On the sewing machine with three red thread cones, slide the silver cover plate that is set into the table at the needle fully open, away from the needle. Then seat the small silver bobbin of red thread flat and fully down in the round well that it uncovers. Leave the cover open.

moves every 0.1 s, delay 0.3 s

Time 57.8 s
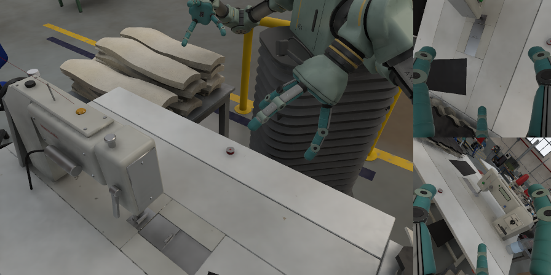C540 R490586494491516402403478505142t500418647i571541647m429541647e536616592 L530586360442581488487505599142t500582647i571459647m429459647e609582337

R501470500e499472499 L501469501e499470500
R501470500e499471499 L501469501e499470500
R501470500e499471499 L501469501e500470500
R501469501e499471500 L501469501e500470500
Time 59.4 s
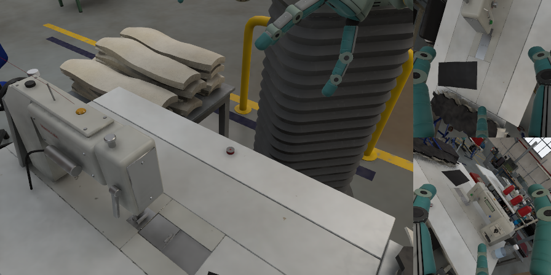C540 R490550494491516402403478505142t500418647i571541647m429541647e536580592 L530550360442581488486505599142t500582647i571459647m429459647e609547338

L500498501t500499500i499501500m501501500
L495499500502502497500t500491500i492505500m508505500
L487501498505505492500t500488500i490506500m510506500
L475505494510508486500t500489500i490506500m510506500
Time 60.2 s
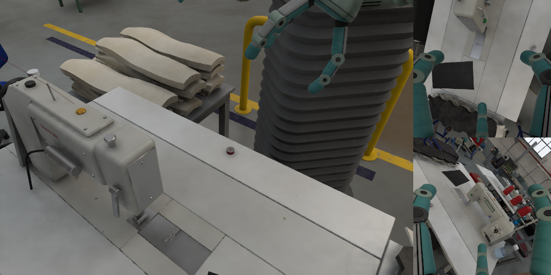C540 R490550494491516402403478505142t500418647i571541647m429541647e536580592 L526551360448585495491501600125t500571647i561465647m439465647e607542336

L466557489526495499500t500493500i490506500m510506500
L469559493527491506500t500492500i490506500m510506500
L471556496528488511500t500492500i490506500m510506500
L473549498526484515500t500492500i490506500m510506500
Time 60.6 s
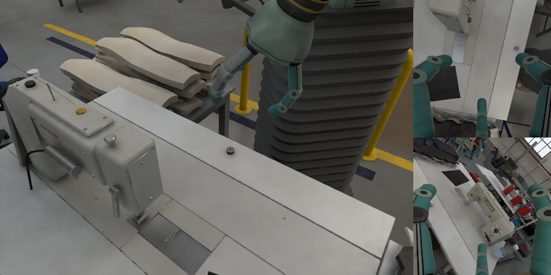C540 R489550494491516402403478505142t500418647i571541647m429541647e536580592 L513563356465591520497478597104t500564647i550471647m450471647e601529335

L476541497524481517500t500492500i490506500m510506500
L479534493520477517500t500491500i490506500m510506500
L483531489517473515500t500490500i490506500m510506500e508514500
L488531485513469512500t500488500i495503500m505503500e511517502
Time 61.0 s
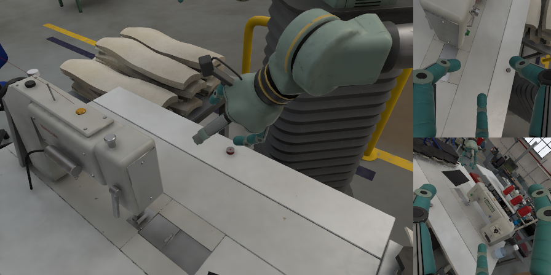C540 R490550494491516402403478505142t500418647i571541647m429541647e536580592 L501583355451576544489445583077t500553647i538478647m463478647e600529334

L494533483510467509500t500488500i496503500m504503500e511516502
L499532484508466507500t500488500e509511501
L502530486508466506500t500494498i490506497m510506497
L504525489508468506500t500497500i499500500m501500500
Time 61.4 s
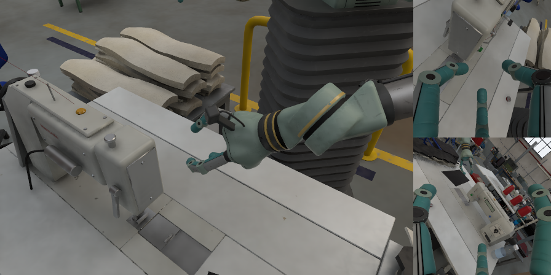C540 R490550494491516402403478505142t500418647i571541647m429541647e536580592 L494594350428558537476428565054t500541647i528484647m472484647e602533335

L504520490508469506500t500498500
L504519491509469505500
L504522491509468503500
L502527492510468499500
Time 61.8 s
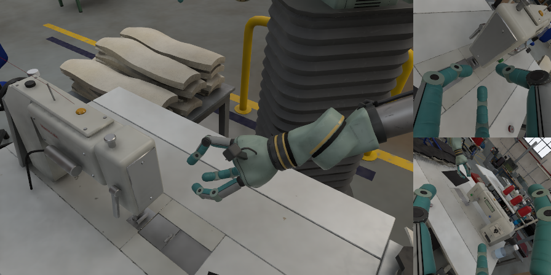C540 R490550494491516402403478505142t500418647i571541647m429541647e536581592 L493604344415550513460421546041t500532646i523487646m477487646e604537335

L500533493510468495500
L496535493511469490500
L492536493511470487500
R501499501 L488533493511471484500
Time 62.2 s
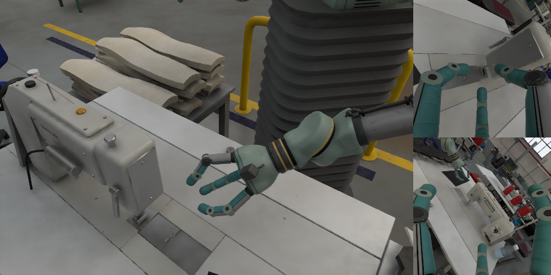C540 R490550494491516402403478505142t500418647i571541647m429541647e536581592 L494612340413548486450416520044t500530647i526485647m474485647e603544336

L486529493512472482500
L484523495513475481500
L483517499513478480500
L484510503512483482500
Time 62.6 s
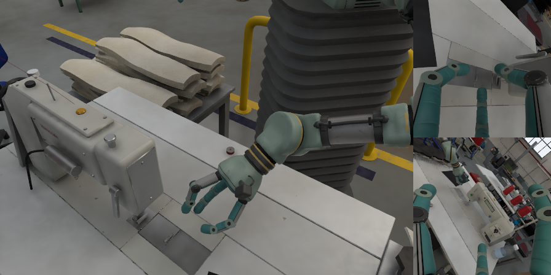C540 R490550494491516402403478505142t500418647i571541647m429541647e536581592 L491624336430562465437423490044t500530647i526485647m474485647e597559340

L488505506510487485500
L493501506507492491500
L497499504
hold
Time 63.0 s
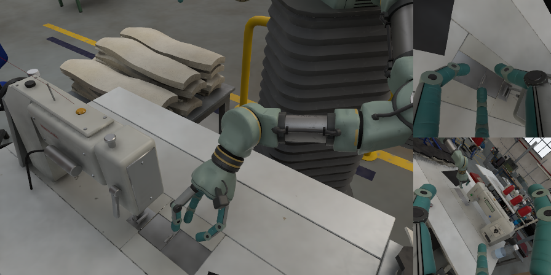C540 R490550494491516402403478505142t500418647i571541647m429541647e536581592 L486631335454580461428441464044t500530647i526485647m474485647e583568345

hold
hold
hold
hold
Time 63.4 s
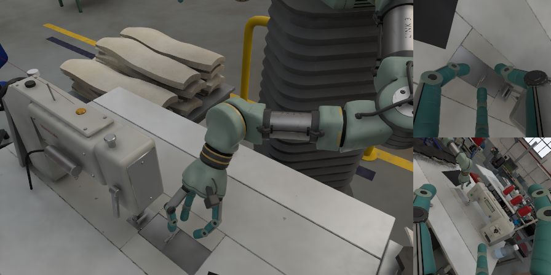C540 R490550494491516402403478505142t500418647i571541647m429541647e536581592 L485631336461584463427447457044t500530647i526485647m474485647e577570347

hold
L502498501
L502497501
L502497501
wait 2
L494505502
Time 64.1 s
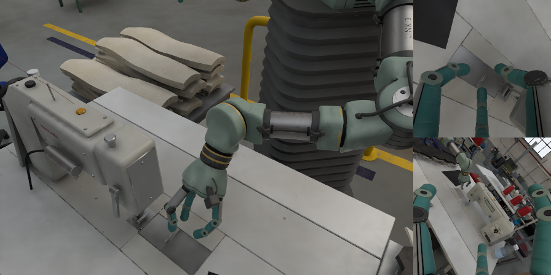C540 R490550494491516402403478505142t500418647i571541647m429541647e536581592 L485631336461584463427447457044t500530647i526485647m474485647e577570347

L486513503
L476524505
L469529505500500499500
L469531506
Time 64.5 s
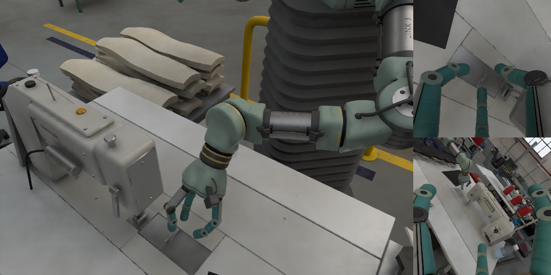C540 R490550494491516402403478505142t500418647i571541647m429541647e536581592 L484631336461584463427447457044t500530647i526485647m474485647e576570347

L474528505
L484523504
L493517501
L501511498
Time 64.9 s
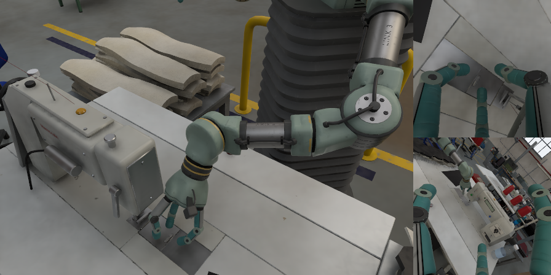C540 R490550494491516402403478505142t500418647i571541647m429541647e536581592 L474642338462585463426448457044t500530647i526485647m474485647e567577354

L507507495
L513504491
L517501487
L523499483
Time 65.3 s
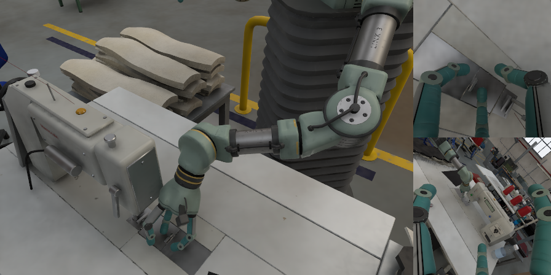C540 R490550494491516402403478505142t500418647i571541647m429541647e536581592 L471648338462585463426448457044t500530647i526485647m474485647e562580358

L528499479
L531499477
L532499476
L529499478m501498500e522492489
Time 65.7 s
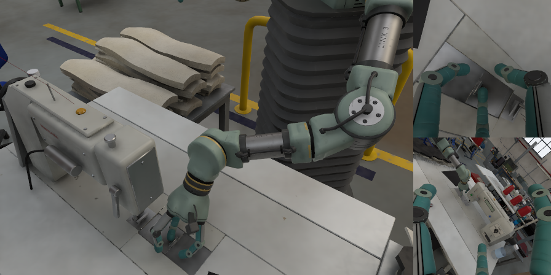C540 R490550494491516402403478505142t500418647i571541647m429541647e536581592 L476649335461585463426448457044t500530647i526485647m473486647e566579356

L524499481
L518499486
L514499490m501498500
L509499494m501497500
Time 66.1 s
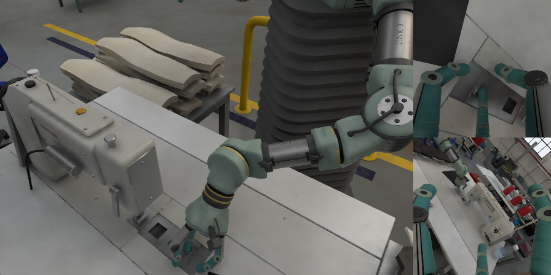C540 R490550494491516402403478505142t500418647i571541647m429541647e536581592 L487649326461585463426448457044t500530647i526485647m473486647e575575350

hold
hold
Lm503497500
hold
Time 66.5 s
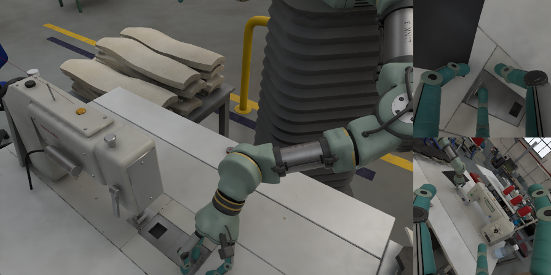C540 R490550494491516402403478505142t500418647i571541647m429541647e536580592 L491649323461585463426448457045t500530647i526485647m472486647e579574349

Lm504496500
L502494501
L501485503m505496499
L503479513500501500500
L507476528500503501500m505498499
L513480546501504502500m500502500
L518486557501505503500m498503501
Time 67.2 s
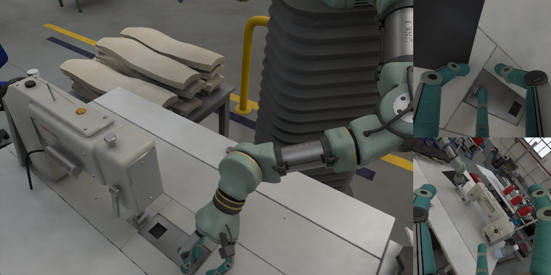C540 R490550494491516402403478505142t500418647i571541647m429541647e536580592 L491648323461585463426448457045t500530647i526485647m472485647e580573348

L520491563502505503500
L521494565502505503500
L521495565502505503500
L521496565501505503500
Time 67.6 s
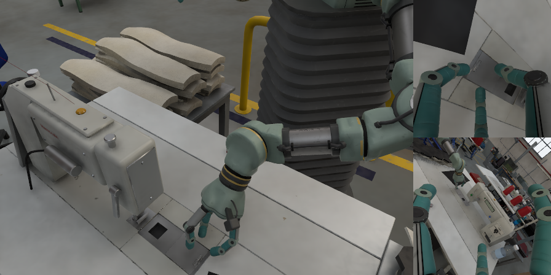C540 R490550494491516402403478505142t500418647i571541647m429541647e536580592 L494641335459584465426447459044t500530647i526485647m476483646e585570345

L521496565501505502500e507521511
L521495565501505502500
L521495565502505503500
L521495565502505503500
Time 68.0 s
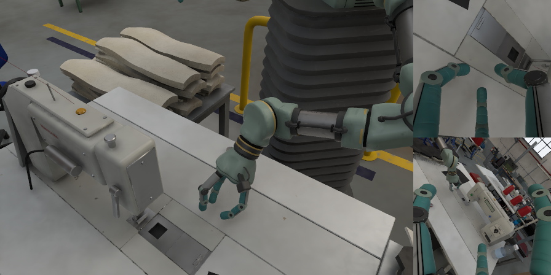C540 R490550494491516402403478505142t500418647i571541647m429541647e536580592 L500640354454583469425445462044t500530647i526485647m474485647e589572346

L521496564502505503500
L521496565501505503500
L521496563501505503500
L520496561501505503500
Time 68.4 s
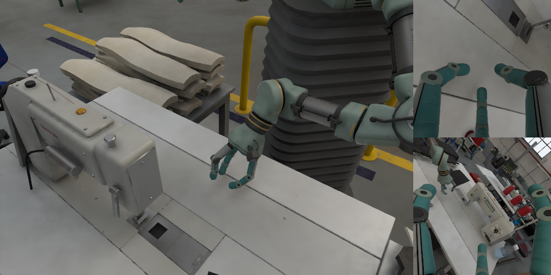C540 R490550494491516402403478505142t500418647i571541647m429541647e536580592 L507638378450582473425443466044t500530647i526485647m474485647e591580351

L517496552501504502500
L514497541501503501500
L509497526
L505498514
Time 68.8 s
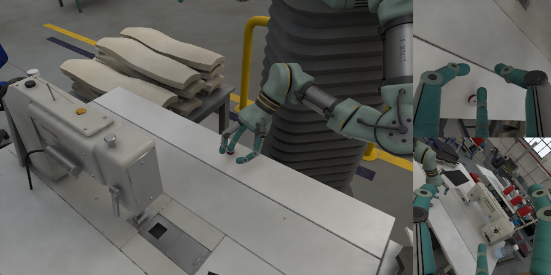C540 R490550494491516402403478505142t500418647i571541647m429541647e536580592 L513637397446581477425441470044t500530647i526485647m474485647e592591360

hold
hold
hold
hold
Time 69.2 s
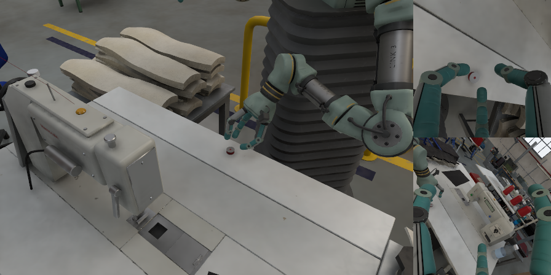C540 R490550494491516402403478505142t500418647i571541647m429541647e536580592 L517637411444580479425440471044t500530647i526485647m474485647e592598368

hold
hold
L501500499500500501500
hold
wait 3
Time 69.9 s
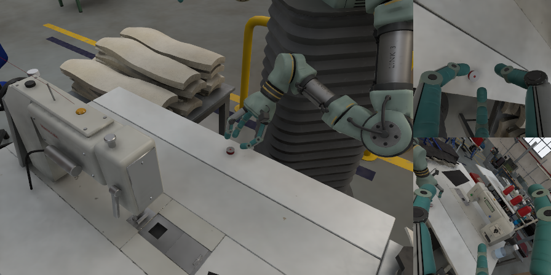C540 R490550494491516402403478505142t500418647i571541647m429541647e536580592 L517637411444580480425440471044t500530647i526485647m474485647e592598368

L497504503
L493509505
L488516508
L487519509
L490520507
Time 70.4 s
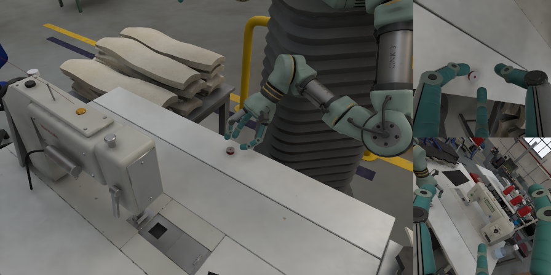C540 R490550494491516402403478505142t500418647i571541647m429541647e536580592 L516638411444580479425440471044t500530647i526485647m474485647e593598368

L494519504
L498516502
L500514501
hold
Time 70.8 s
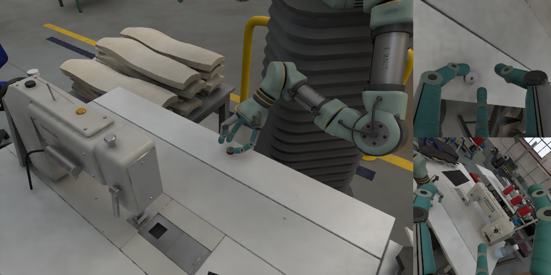C540 R490550494491516402403478505142t500418647i571541647m429541647e536580592 L512644414444580479425440471044t500530647i526485647m474485647e590601371

L501504500
hold
Lt500496500i496503500m504503500
Lt500495500i495503500m505503500
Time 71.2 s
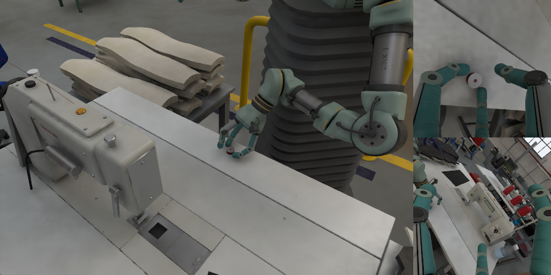C540 R490550494491516402403478505142t500418647i571541647m429541647e536580592 L512649414443580479425440471044t500530647i526485647m474485647e589601372

L501500500t500495500m505503500
Lt500495500i495502500m504503500
Lt500497499i496502498m504503498
Lt500494498i492504497m508505497
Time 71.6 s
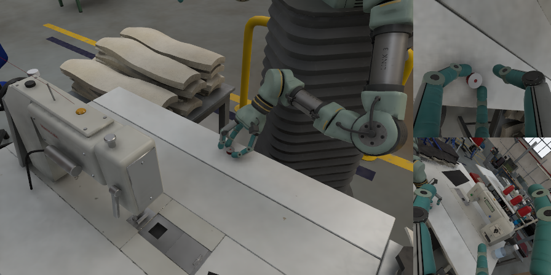C540 R490550494491516402403478505142t500418647i571541647m429541647e536580592 L512649414444580480425440471037t500527647i523487647m478487647e589601372

Lt500499499i498501499m503501499
Lt500496499i494503498m506503498
Li493503498m507502498
L501500499t500497499
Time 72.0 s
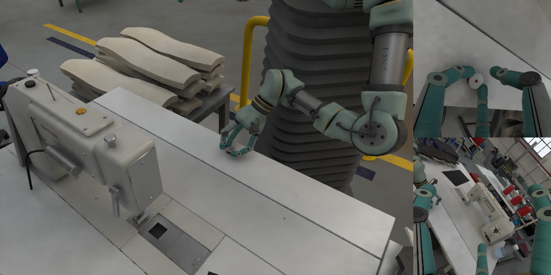C540 R490550494491516402403478505142t500418647i571541647m429541647e536580592 L512649414443580480425440471027t500521645i519490646m481490646e590601372

Lt500503502i500498501m500498501
Lt500503502m499497501
L501498500i500497501
L501491500i499498500m500498500
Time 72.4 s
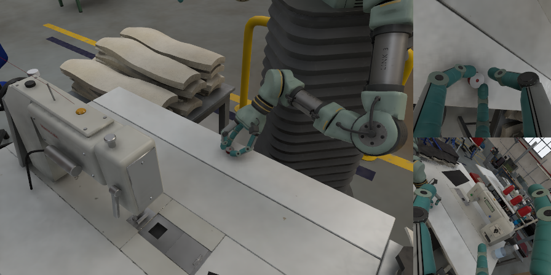C540 R490550494491516402403478505142t500418647i571541647m429541647e536580592 L512649414443580480425440471024t500519645i519492646m482491646e590601372

L501484500
L500480500
L500480500
L500486500m502500499
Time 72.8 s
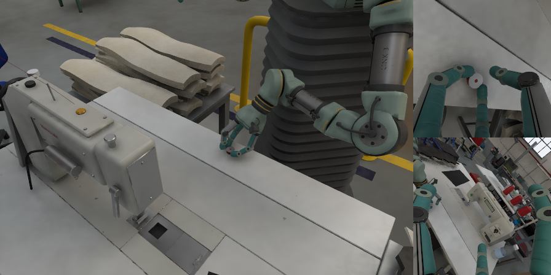C540 R490550494491516402403478505142t500418647i571541647m429541647e536580592 L512648414444580480425440471029t500522647i520488647m480488647e590601371

hold
L501496500
Lm502501499
Li499501499
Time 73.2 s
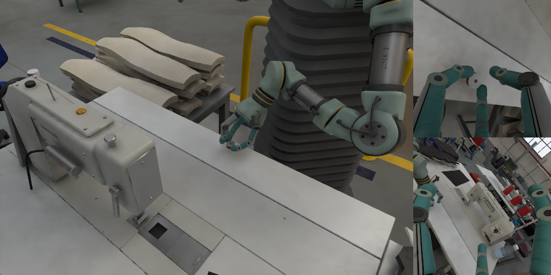C540 R490550494491516402403478505142t500418647i571541647m429541647e536580592 L512643414444580480425440471029t500522647i520488647m480488647e589601371

Li498501499
hold
L498499493500499501500i498501499
L494499483501498501500
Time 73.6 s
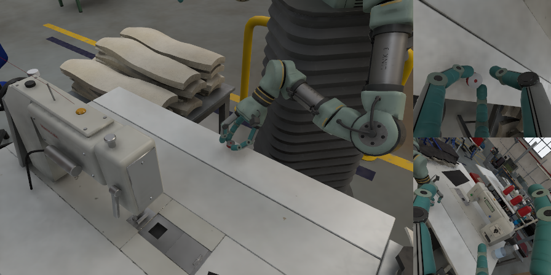C540 R490550494491516402403478505142t500418647i571541647m429541647e536580592 L512642414443580480425440471029t500522647i520488647m481488646e589601371

L488499467501497503500m502501500
L483499454502496504500
L479499443502495505500
L477499438503494505500
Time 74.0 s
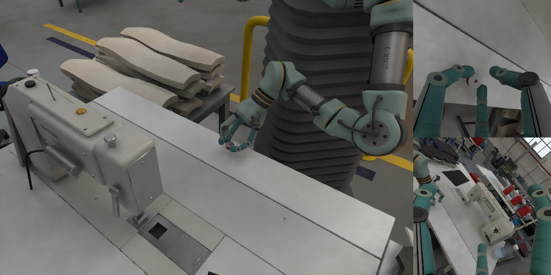C540 R490550494491516402403478505142t500418647i571541647m429541647e536580592 L511642412443580479426440471029t500522647i520489646m481488646e589600370

L477499436503494506500
L476498436503494506500i498500500m502501499
L475498437502495506500
L474498437502494506500i497500500e499478484
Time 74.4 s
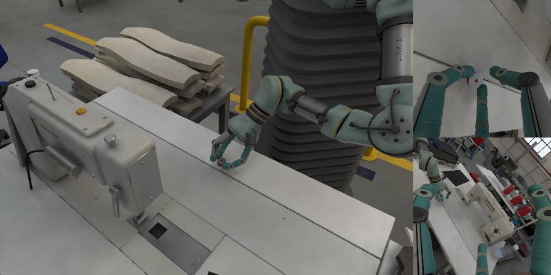C540 R490550494491516402403478505142t500418647i571541647m429541647e536580592 L505643395441577478430437465028t500522647i520489646m481489647e589590359

L470500440502494506500e495485490
L466501442503494506500i497501499e489491495
L459501447503494506500e481497501
L455502451503494506500
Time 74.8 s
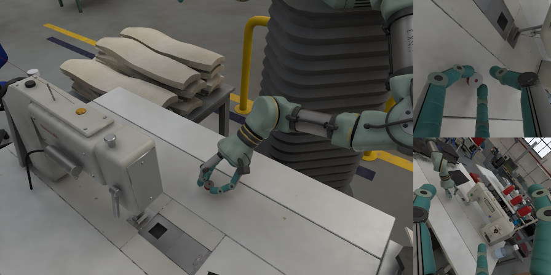C540 R490550494491516402403478505142t500418647i571541647m429541647e536580592 L496643374437574476437434459028t500522647i520489647m481489647e590580351

L454503459502494505500m502500499
L457504465502495504500
L464506476501497503500
L472507486501498503500
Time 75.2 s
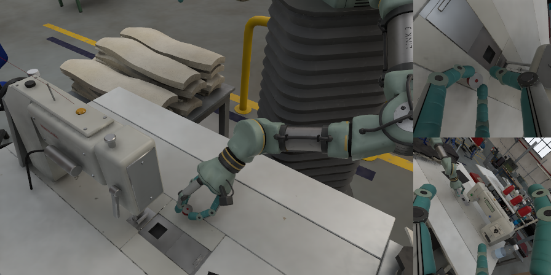C540 R490550494491516402403478505142t500418647i571541647m429541647e536580592 L481644354434570474446431452028t500522647i519489647m481489647e585578350

L479508496i497500499
L484508502500499501500
L489506503m503499500
hold
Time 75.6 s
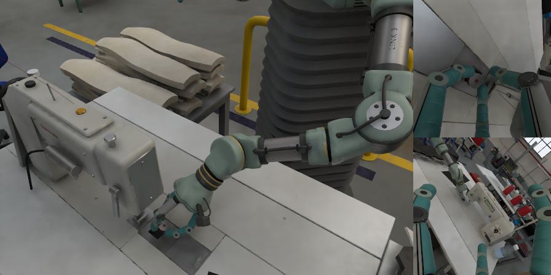C540 R490550494491516402403478505142t500418647i571541647m429541647e536580592 L469646345432568472450430449028t500522647i519489647m480489646e575580354

hold
hold
Li498500499m503501499
hold
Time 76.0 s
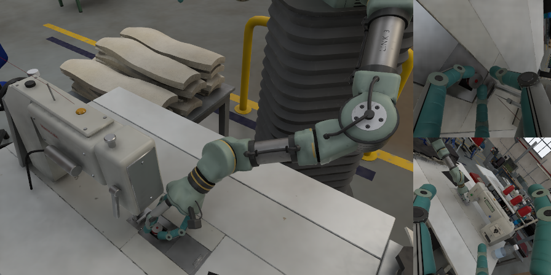C540 R490550494491516402403478505142t500418647i571541647m429541647e536580592 L465649346432568472451430448028t500522647i519489647m480488647e571582357

hold
hold
L501498501
Lm503502499
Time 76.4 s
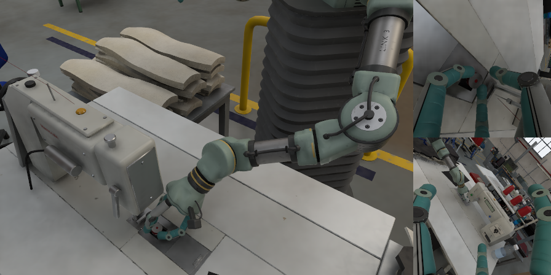C540 R490550494491516402403478505142t500418647i571541647m429541647e536580592 L465649346432568472451430448028t500522647i519489646m481488647e570582357

hold
hold
hold
hold
L501499501
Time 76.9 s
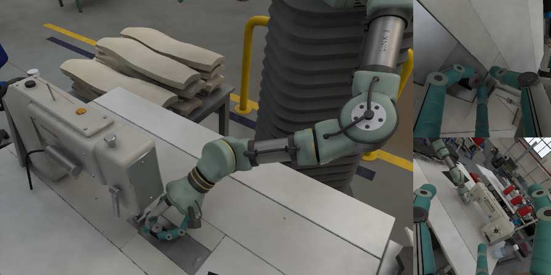C540 R490550494491516402403478505142t500418647i571541647m429541647e536580592 L465649346432568472451430448028t500522647i519489646m481489647e570583357

hold
L501500501
L501500501t500504500i501498500m500498499
Lt500505500i502497500m499497499
Lm498497499
Li502498500m497498499
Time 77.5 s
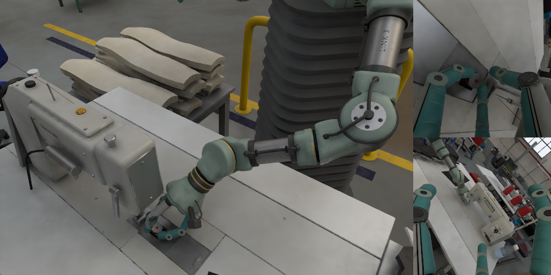C540 R490550494491516402403478505142t500418647i571541647m429541647e536580592 L465649346432568472451430448028t500522647i519489646m481489647e570583357

L502497501i502500500m497499500
L506491500m498500501
L512484498499501499500t500504500i505498500m495498501
L521476496499501497500t500505500i505498500m495498501
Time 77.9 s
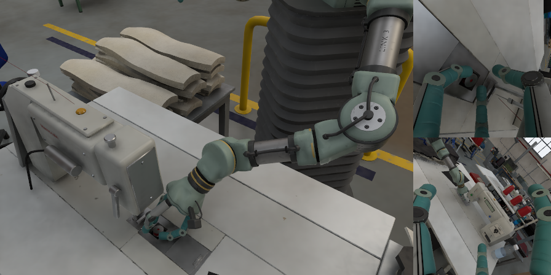C540 R490550494491516402403478505142t500418647i571541647m429541647e536580592 L465649346432568472451430448035t500527647i521486646m479487646e570583358

L530472496499501494500t500503500i504498500m496498500
L541468498499502491500t500510500i509495500m491495500
L549464499499503487500t500503500i503498500m497498500
L554463499499504485500t500511500i509495500m491495500
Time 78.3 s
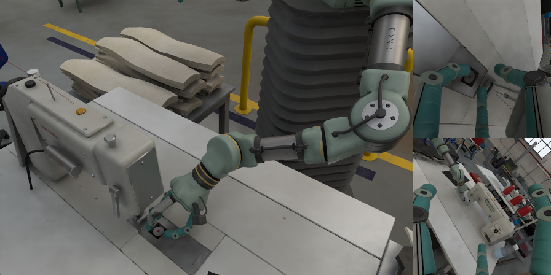C540 R490550494491516402403478505142t500418647i571541647m429541647e536580592 L469644345433569472449430449044t500530647i526485646m474485647e573580354

L553464500499504485500t500502500i503498500m497499500
L545471500500503487500t500510500i509495500m491495500
L533478500500502490500t500514500i513492500m487493500
L520487500i512493500m488493500
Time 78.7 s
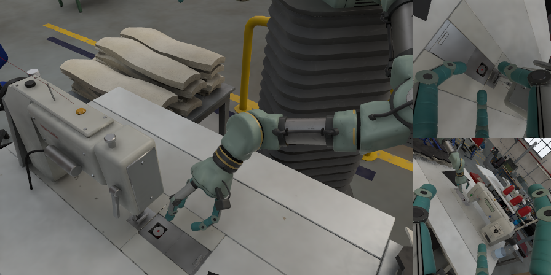C540 R490550494491516402403478505142t500418647i571541647m429541647e536580592 L483635345441576472441436451056t500536647i531482647m469482647e582567345

hold
hold
hold
hold
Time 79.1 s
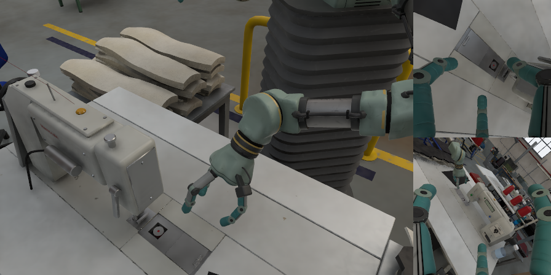C540 R490550494491516402403478505142t500418647i571541647m429541647e536580592 L495627345450582474432444453084t500551647i543475647m457475647e588556339

hold
hold
hold
hold
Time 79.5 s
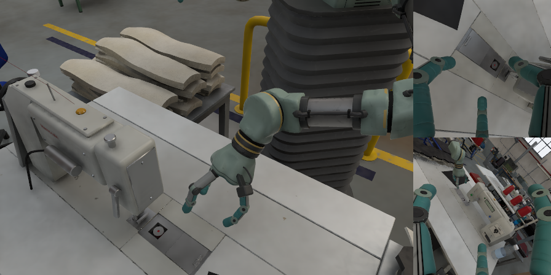C540 R490550494491516402403478505142t500418647i571541647m429541647e536580592 L496627345450583474431444453090t500553647i546473647m454474647e588555339

hold
hold
hold
hold
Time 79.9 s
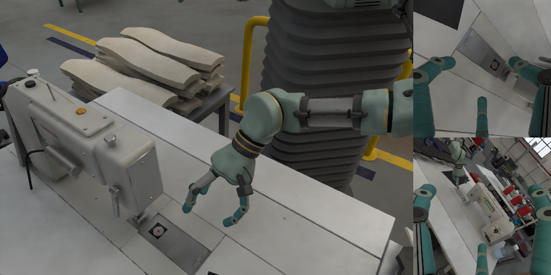C540 R490550494491516402403478505142t500418647i571541647m429541647e536580592 L496627345450583474431444453091t500553647i546473647m454473647e588555339

done
